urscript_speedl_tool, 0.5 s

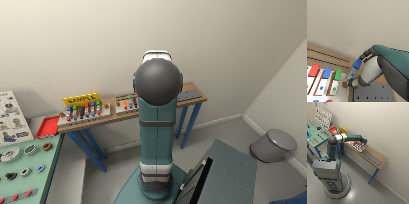R -7 471 654, -7 100 1, 11 0 99, 43, tips 15 7 124, 15 86 126, 6 44 63. Base. Head -53 44. Camera 600, 0 69 72, 100 0 0

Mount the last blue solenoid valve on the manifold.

speedl(in_tool([0.255, -0.145, 0.023, 0.05, 0.01, -0.58]), a=5)
rq_move(181)
set_thumb([0.000, 0.000, 0.000])
set_index([0.000, 0.000, 0.000])
set_middle([0.000, 0.000, 0.000])
set_base([0.000, 0.000, 0.000])
set_head([0.00, 0.00])
